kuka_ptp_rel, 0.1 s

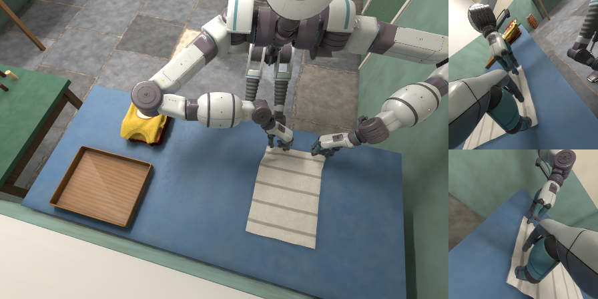R joints 117 42 -103 140 44 -50 30, 477 48 42, 21 1 -98, 20 98 5, 25, tips 21 27 153, 22 89 154, 9 54 93. L joints 130 83 -115 133 103 -41 -57, 496 247 42, 20 -5 -98, 0 100 -5, 25, tips 21 -26 153, 22 -89 155, 9 -54 93. Torso joints 351. Base. Camera 952 -145 1053, -39 -6 -92, -11 99 -2

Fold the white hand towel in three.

R: GRIP(24.9)
L: GRIP(25.7)
